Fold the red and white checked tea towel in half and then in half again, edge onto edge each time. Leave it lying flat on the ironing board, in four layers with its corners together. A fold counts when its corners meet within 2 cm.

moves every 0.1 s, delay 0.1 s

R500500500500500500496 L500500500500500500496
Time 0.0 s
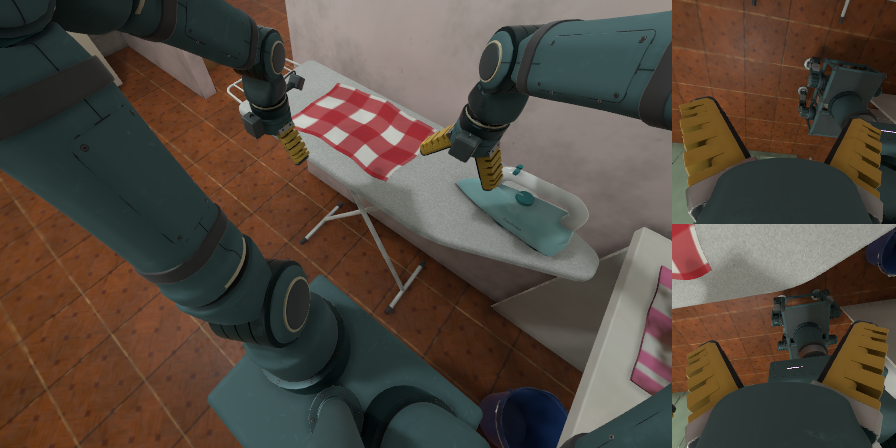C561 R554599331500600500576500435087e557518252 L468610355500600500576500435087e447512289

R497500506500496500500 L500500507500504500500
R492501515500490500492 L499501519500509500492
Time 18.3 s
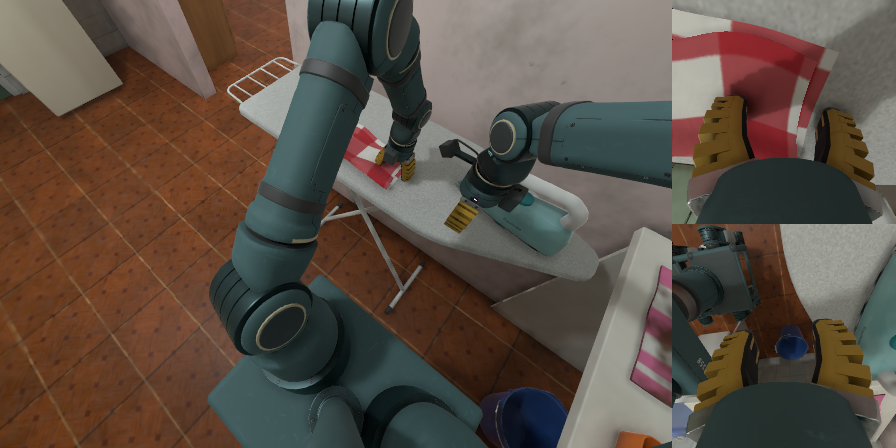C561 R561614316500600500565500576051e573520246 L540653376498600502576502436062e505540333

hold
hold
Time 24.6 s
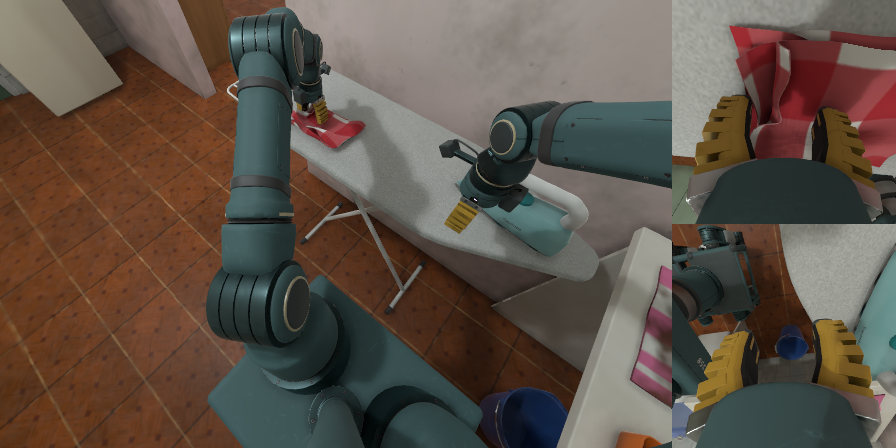C561 R561614316500600500565500576051e572520246 L479649430500600500575500434056e472562354

L483501515
L483500515
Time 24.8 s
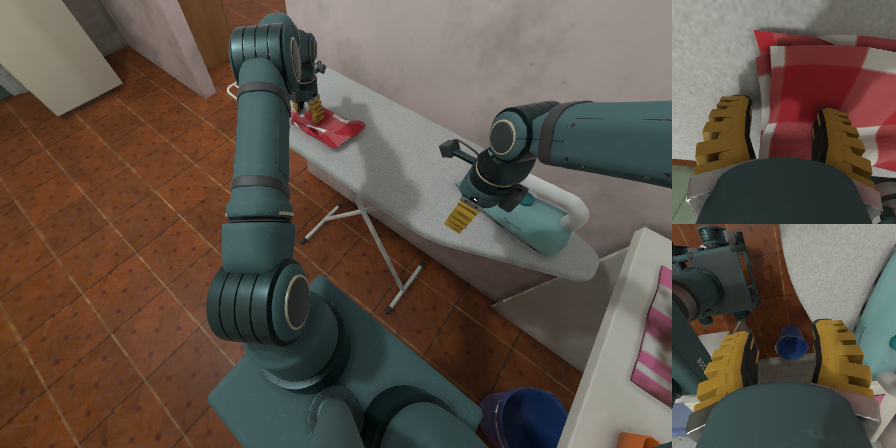C561 R561614316500600500565500576051e572520246 L475650433500600500575500434056e471565356

L483501515
L484499513500500500509
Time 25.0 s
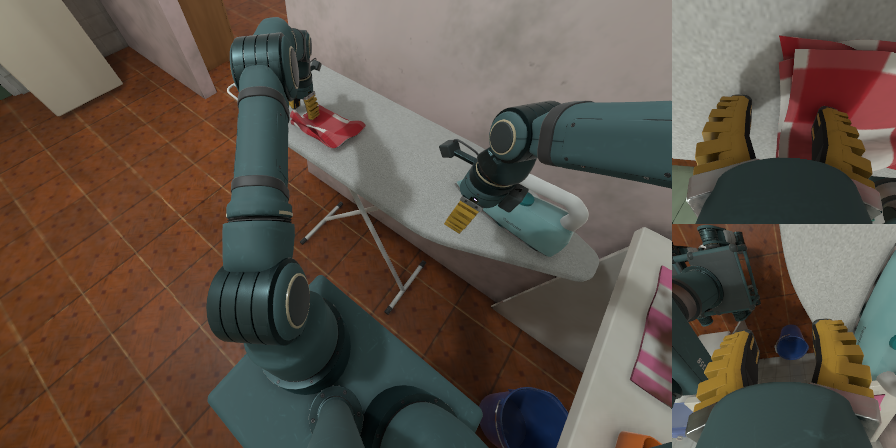C561 R561614316500600500565500576051e572520246 L471650436500600500575500434056e469569357

L490488505
L495477494500500500524
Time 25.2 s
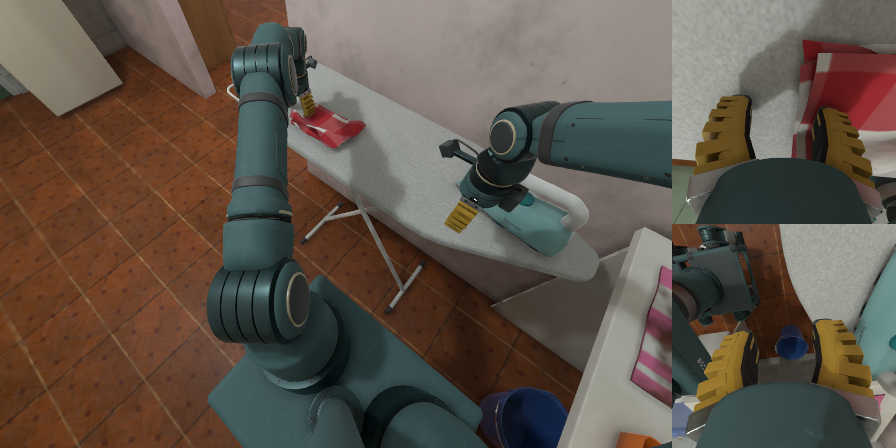C561 R561614316500600500565500576051e572520246 L468649438500600500575500434056e468574358

L498468479
L497469468
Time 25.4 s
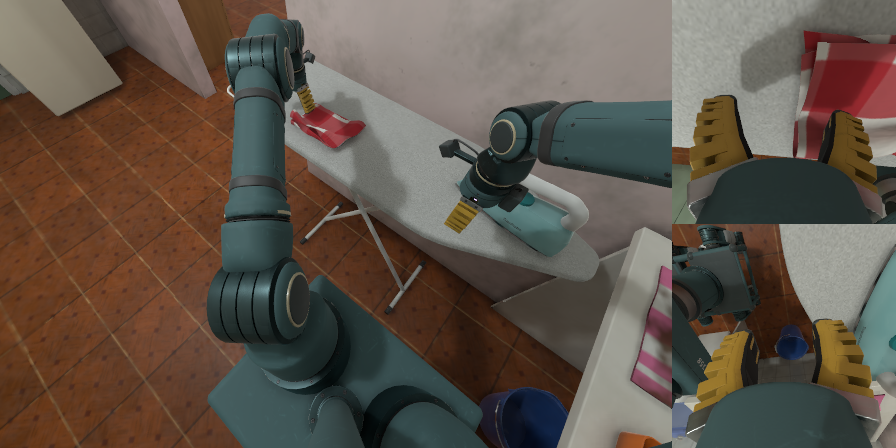C561 R560614316500600500565500576051e572520246 L467644436500600500575500434080e467570357

L497476465
L497487470
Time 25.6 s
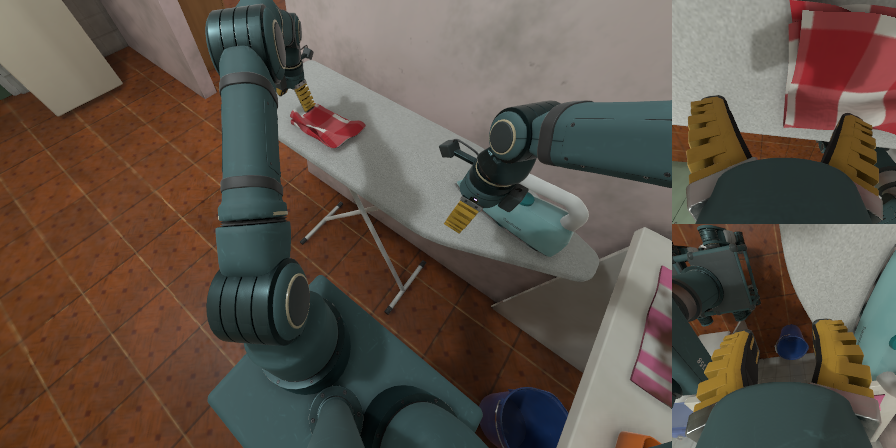C561 R560614316500600500565500576051e572520246 L467637429500600500575500434081e466558352

L499496483
hold
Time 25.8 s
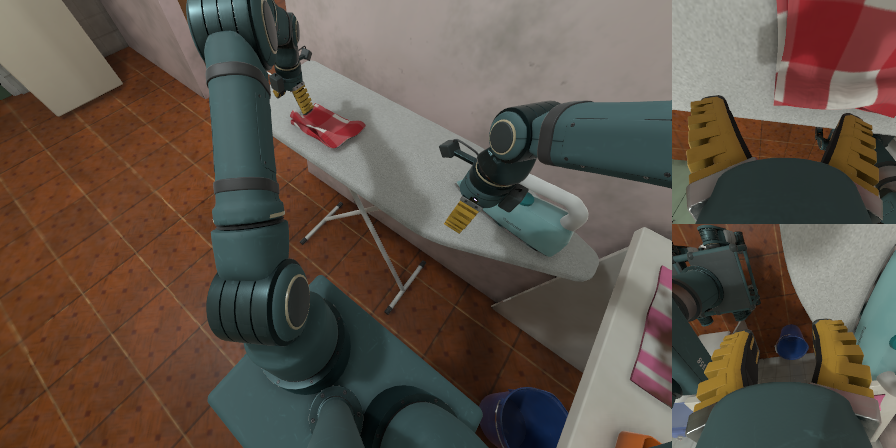C561 R561614316500600500565500576051e572520246 L466635423500600500575500434081e464551348

hold
hold
